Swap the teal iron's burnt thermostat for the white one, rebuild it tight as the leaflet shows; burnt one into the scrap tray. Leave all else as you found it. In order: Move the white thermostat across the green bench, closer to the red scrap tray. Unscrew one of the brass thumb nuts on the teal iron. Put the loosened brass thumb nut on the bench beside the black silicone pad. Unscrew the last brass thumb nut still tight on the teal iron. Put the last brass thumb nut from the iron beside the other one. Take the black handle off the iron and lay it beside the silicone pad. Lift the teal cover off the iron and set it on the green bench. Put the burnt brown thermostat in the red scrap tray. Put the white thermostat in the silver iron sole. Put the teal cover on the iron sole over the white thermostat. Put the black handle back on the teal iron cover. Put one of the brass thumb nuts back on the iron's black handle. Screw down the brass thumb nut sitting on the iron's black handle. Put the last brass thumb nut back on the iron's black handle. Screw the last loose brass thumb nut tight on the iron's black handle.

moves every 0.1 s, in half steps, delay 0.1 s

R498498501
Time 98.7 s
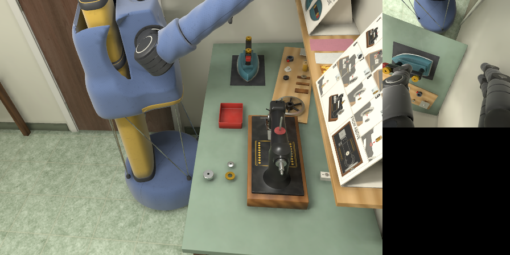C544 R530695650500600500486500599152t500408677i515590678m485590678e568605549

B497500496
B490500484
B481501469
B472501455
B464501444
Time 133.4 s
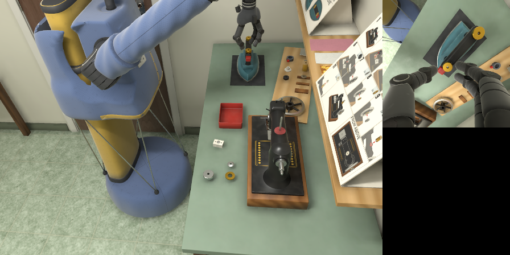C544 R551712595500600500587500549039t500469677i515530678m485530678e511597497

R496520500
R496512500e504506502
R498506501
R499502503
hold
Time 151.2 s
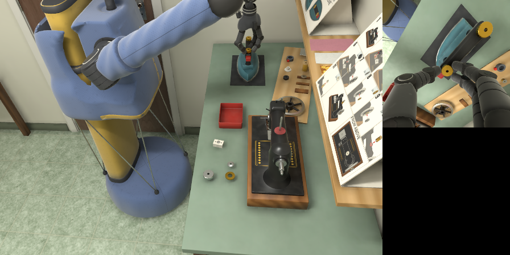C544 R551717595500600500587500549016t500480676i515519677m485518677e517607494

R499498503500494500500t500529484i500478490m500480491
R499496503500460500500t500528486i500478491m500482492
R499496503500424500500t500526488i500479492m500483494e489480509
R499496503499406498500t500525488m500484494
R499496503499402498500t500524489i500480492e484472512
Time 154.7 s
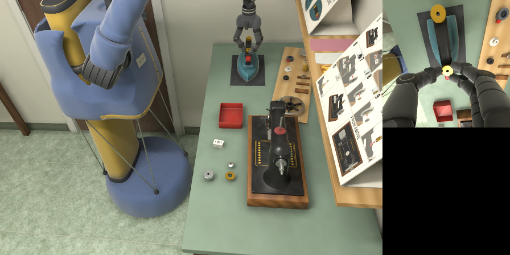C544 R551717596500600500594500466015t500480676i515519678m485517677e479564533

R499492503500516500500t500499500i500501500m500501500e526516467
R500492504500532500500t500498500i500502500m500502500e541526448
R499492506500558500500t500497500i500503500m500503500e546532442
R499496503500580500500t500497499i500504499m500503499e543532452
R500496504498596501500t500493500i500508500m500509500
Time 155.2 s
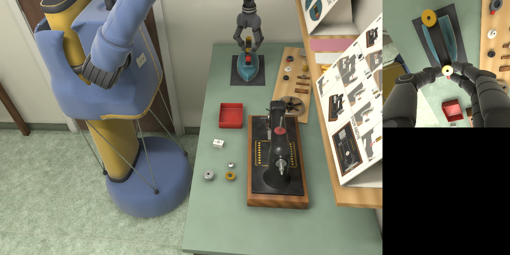C544 R551716596500600501579500438022t500477676i515522678m485521678e487570521

R499496506498602501500t500493500
R500498504500602500500
R501498502500604500500e531530471
R501498502498606501500
R499500503497604499500
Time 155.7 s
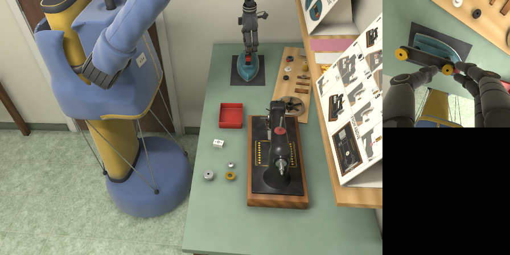C544 R552716596500600501495501400037t500470676i515529678m485529678e496577512

R501500502497604499500
R501500502500604500500e530534476
R501500502500604500500
R500498500500602500500
R500498500500600500500e528532480
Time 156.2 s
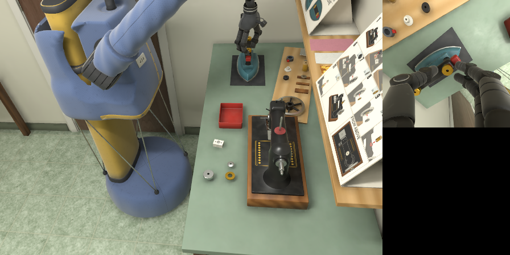C544 R553716596500600500415500448037t500470676i515529678m485529678e503586504

R498498501498600501500
R497498502498600501500
R497500499498600501500e523534483
R497498499499594498500
R496498500499588498500e517524489
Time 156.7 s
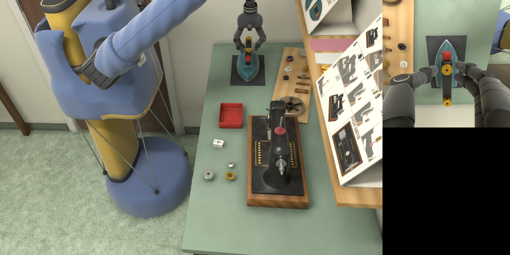C544 R553716595500600500407500538037t500470676i515529678m485529678e509594499

R496498500500586500500e510512496
R497500502498592501500
R497500502498598501500e518528491
R497500502500598500500
R498498501500598500500e519530485
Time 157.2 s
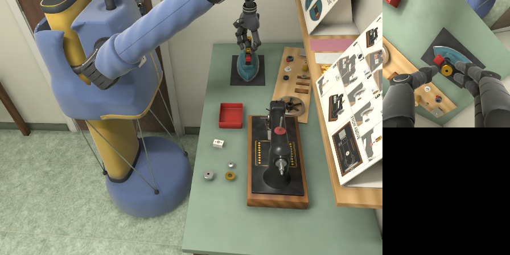C544 R552716595500600500469500595037t500470676i515529678m485529678e513600496

R496500500500598500500
R497500502500598500500e517530489
R497502502500596500500
R498500504500596500500
R496500505500596500500e517530494
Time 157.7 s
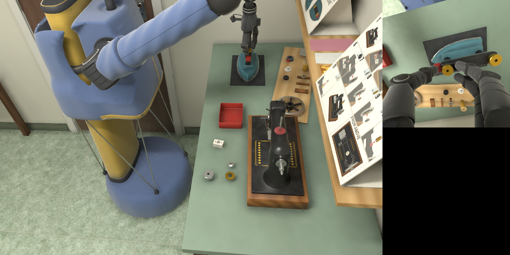C544 R551716595500600500556500583037t500470676i515529678m485529678e517608493

R496502505500580500500e511516498
R498502504498546501500e502502503
R498502504e497492507
hold
hold
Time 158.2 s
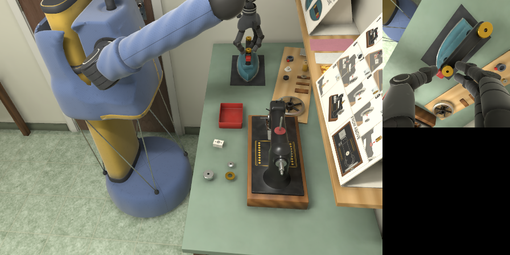C544 R551717595500600500587500548037t500470676i515529678m485529678e518608494

hold
Rt500506500i500494500m500494500
Rt500503500i500499500m500499500
Rt500513496i500490497m500490497
Rt500504500i500495500m500496500
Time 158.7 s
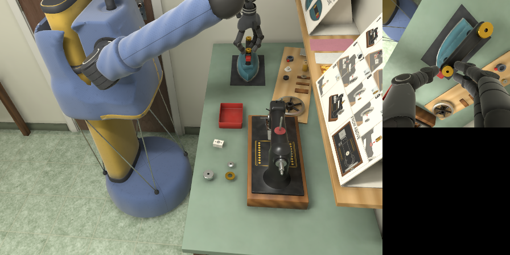C544 R551717595500600500587500549031t500473676i515527678m485527678e518608494

Rt500502501i500497501
Rt500495502i500498502m500499502
R498498501500486500500i500496501m500497501
R498498501500448500500t500502499i500497499m500498499
R498498501500416500500t500520493i500486494m500487495e487478506
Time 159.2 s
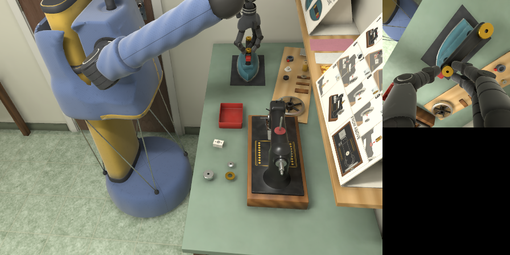C544 R551717595500600500582500557024t500474676i515521679m485521678e517607494

R499498503500404500500t500533485i500476489m500477490
R499498503500404500500t500533483i500474488m500474489e485474510
R499498503500402500500t500531484i500476489m500476489
R501496502500402500500t500528486i500479491m500478491e485474510
R502496503500402500500t500525488i500481492m500480492
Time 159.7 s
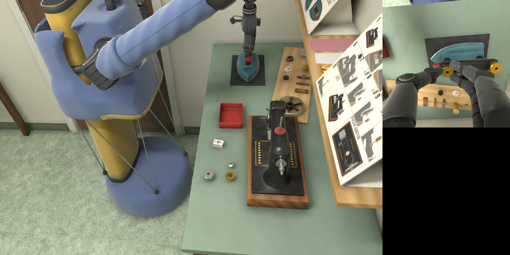C544 R551717595499600500508500600014t500481675i515516676m485519677e513599497

R500496504502402499500t500524489i500483493m500481492e482472513
R500496504502400499500t500522490i500485494m500483493
R502496506500400500500e481470519
R500498507500400500500t500521491i500486495m500484494
R500498507499398498500e481472522
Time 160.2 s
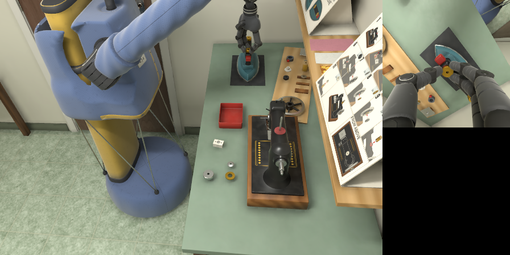C544 R552717595499600500425500566014t500481675i515516677m485519677e508591501

R500498507502398499500t500520491i500487495e477470524
R498498508500398500500t500520492
R495498508500398500500t500519492i500487495m500485494
R495498508502398499500
R495498508502398499500t500519492i500488496m500486495e476472525
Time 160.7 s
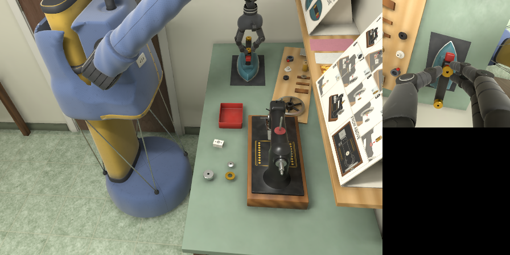C544 R553717595500600500403500477015t500480675i515517677m485519677e501583507

R495498508500400500500t500518492m500487495e473470532
R494498506500400500500i500489496e475472532
R494498506500398500500
R493498504500398500500
R493498504500398500500
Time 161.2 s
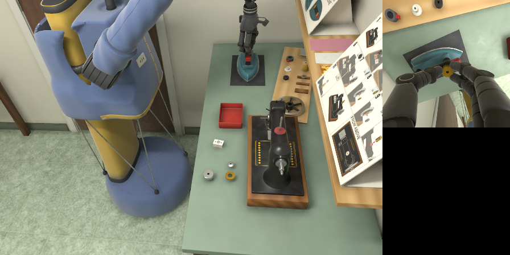C544 R553717596500600500462500408015t500481675i515517677m485519677e493575516

R492498503500396500500e473476532
R492498503500396500500e470474535
R492498503501396502500e471478537
R493498500501394502500e471480537
R493498500500394500500
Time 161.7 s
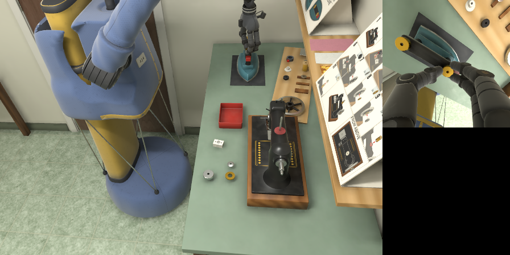C544 R552717596500600500555500417015t500481675i515517677m485520677e485568526

R494498499500396500500t500517493i500487495m500485494
R496496500500426500500
R497496499500468500500
hold
R498498501501500502500
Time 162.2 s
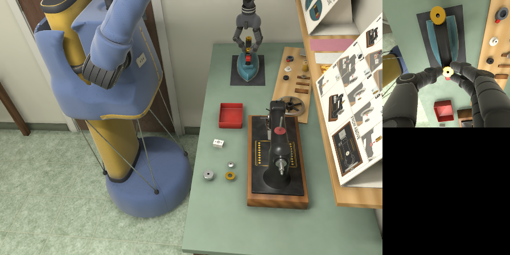C544 R551717596501600500594499466015t500481675i515517677m485520677e480565532

hold
Rt500515494i500489496m500486495
R498496501t500507497i500495498m500494498
R498494501t500499500i500501500m500501500e508506490
R498494501500510500500t500498500i500502500m500502500e514508484
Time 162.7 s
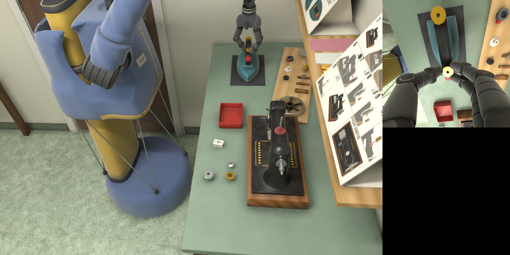C544 R551717596500600500594500465017t500480675i515518677m485521677e481565530

R498494501500522500500t500497500i500503500m500503500e514508484
R498494501500530500500t500497500i500503500m500503500
R498496504500532500500t500492500i500509500m500507500
R499496503499554498500t500493501i500510500m500505500
R500494504499582498500t500494501i500507500m500504500
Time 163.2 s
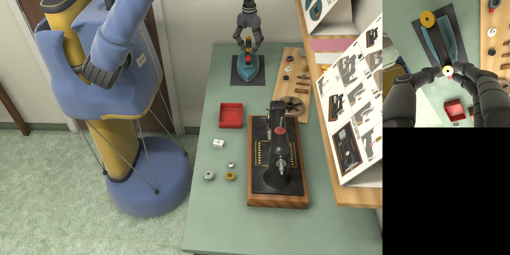C544 R551716596500600500578500438033t500472676i515527678m485528678e484567525

R501496502500598500500i500502500
R501498502500602500500e535528466
R501498502498604501500
R500500504498604501500e532528472
R500500504500604500500
